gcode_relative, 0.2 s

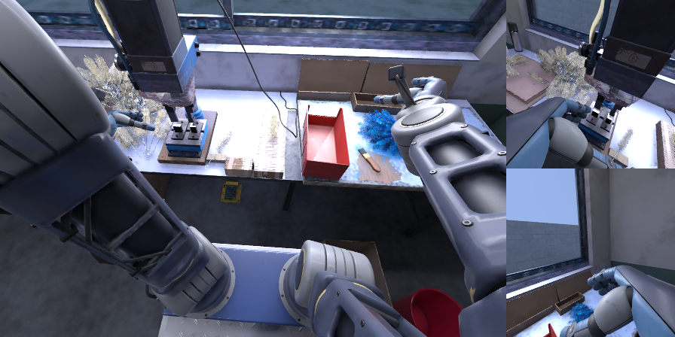R 532 -270 1219, 83 18 -53, 35 -91 24, 69, tips 13 -2 104, 18 79 105, 3 81 105, -11 81 102. L 547 329 1086, 47 -68 -56, -68 -69 26, 81, tips 13 10 103, 18 -89 104, 3 -89 105, -11 -90 102. Camera 133 5 1485, 57 4 -82, 7 -100 0

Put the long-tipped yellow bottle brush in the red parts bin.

T1 G91 G1 X23.0 Y19.8 Z-26.2 A0.1 B3.8 C2.3 S62.7
T1 M100 (thumb) 0.2 2.0 0.1
T1 M100 (index) -0.1 0.4 0.1
T1 M100 (middle) 0.0 -1.6 0.1
T1 M100 (ring) 0.0 -1.9 0.2
T2 G91 G1 X0.0 Y-0.1 Z0.0
